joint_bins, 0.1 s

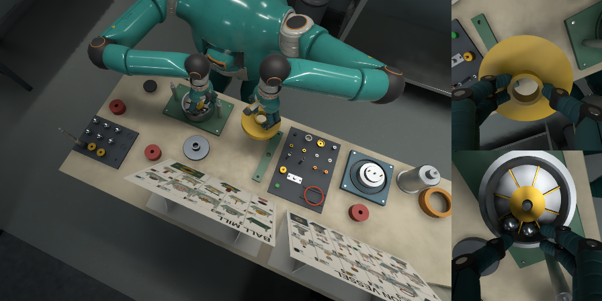R joints 113 39 -67 119 -83 95 128, 351 8 76, 0 -1 -100, -93 38 -1, 33, tips 0 -26 146, 12 25 147, -12 24 146. L joints 116 88 -59 129 -62 100 -48, 361 228 184, 0 0 -100, -50 -87 0, 36, tips 0 27 145, 12 -26 146, -12 -27 146. Torso joints 404. Base. Camera 756 271 917, -31 -13 -94, -39 92 0

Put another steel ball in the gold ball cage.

130 129 130 127 130 129 128 70 128 127 128 128 129 128 128 129 128 128 128 128 128 128 128 128 44 128 128 128 128 128 128 128 128 128 128 128 128 128
